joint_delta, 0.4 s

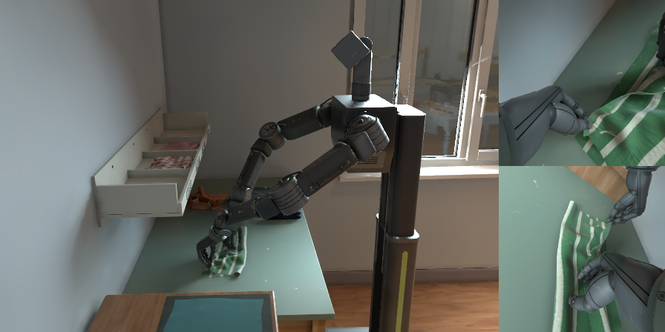R joints 70 19 -122 69 79 -25 6, 505 -70 18, -13 -19 -97, 56 80 -23, 30, tips 13 18 104, 17 61 105, 3 61 105, -10 61 102, -23 63 92. L joints 59 22 -97 61 45 -33 45, 601 102 44, -5 1 -100, -95 32 5, 0, tips 14 -33 105, 17 -42 105, 7 -40 106, -10 -38 102, -24 -40 92. Torso joints 828. Base. Camera 425 1528 867, 1 -95 -31, -100 -1 -2

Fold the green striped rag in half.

R498499500497504498496502t500500500i499502501m500502501r500500500l500500500 L493508509496481497523501t502475488i500514494m497507496r500499500l500499500 B500500500
